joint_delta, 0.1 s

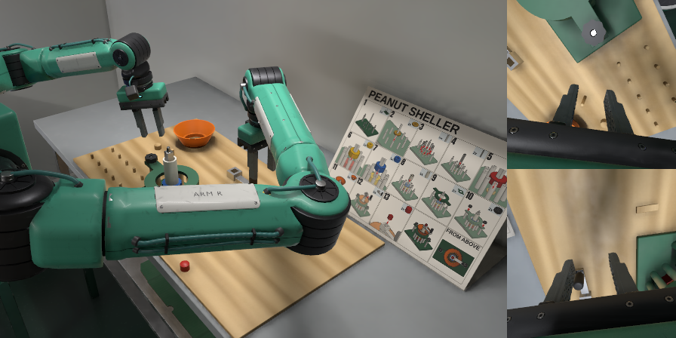R joints 80 37 -76 93 -98 98 -28, 631 -190 131, 0 0 -100, -99 14 0, 45. L joints 76 36 -70 110 80 -97 -75, 556 114 149, 8 -12 -99, -57 81 -14, 35. Torso joints 632. Camera -71 -777 723, 63 55 -54, 66 -75 1

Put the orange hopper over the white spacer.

L484535516487483540467500
